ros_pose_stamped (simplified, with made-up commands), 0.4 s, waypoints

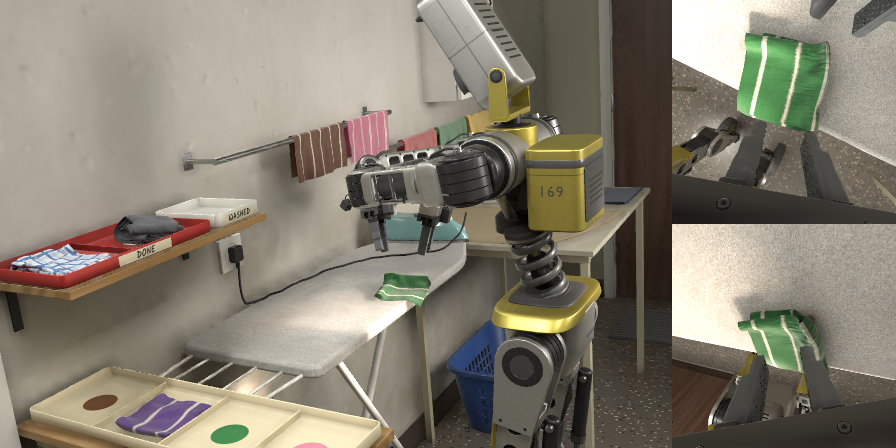R 447 -129 986, -28 30 -91, 20 -91 -36, 31. L 328 -134 986, 22 19 -96, 24 -96 -14, 34. Base. Camera -519 1482 1513, 55 -80 -24, -84 -54 -10
right_pose: {position: {x: 0.4465, y: -0.1293, z: 0.9857}, orientation: {x: -0.970, y: -0.123, z: 0.124, w: 0.171}}
right_gripper: {position: 0.0312}
left_pose: {position: {x: 0.3281, y: -0.1337, z: 0.9862}, orientation: {x: -0.982, y: -0.112, z: -0.124, w: 0.083}}
left_gripper: {position: 0.0337}
base: {forward: 0.0000, left: 0.0000, turn_left: 0.000}

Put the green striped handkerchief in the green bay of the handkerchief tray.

right_pose: {position: {x: 0.4487, y: -0.1283, z: 0.9872}, orientation: {x: -0.975, y: -0.109, z: 0.121, w: 0.152}}
right_gripper: {position: 0.0342}
left_pose: {position: {x: 0.3257, y: -0.1287, z: 0.9863}, orientation: {x: -0.984, y: -0.100, z: -0.124, w: 0.076}}
base: {forward: -0.0002, left: -0.0001, turn_left: 0.000}
